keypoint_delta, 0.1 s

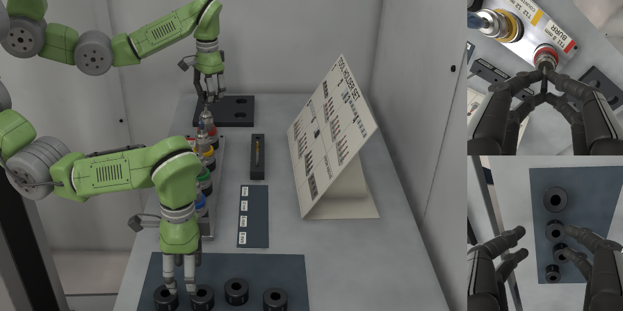R -109 695 646, 0 100 0, 5 0 100, 52, tips 18 -34 147, 18 34 147, -18 34 147, -18 -34 147. L -84 641 1260, 0 100 0, -55 0 84, 2, tips 18 8 146, 18 -10 146, -18 -4 146, -18 7 146. Base. Camera 812, -1 55 83, 100 3 0

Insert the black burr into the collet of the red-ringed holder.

R500500500500500495500500504t500500500i500500500m500500500r500499500 L500519500503499496498499504t500493497i500512495m500511495r500489495 B500500500
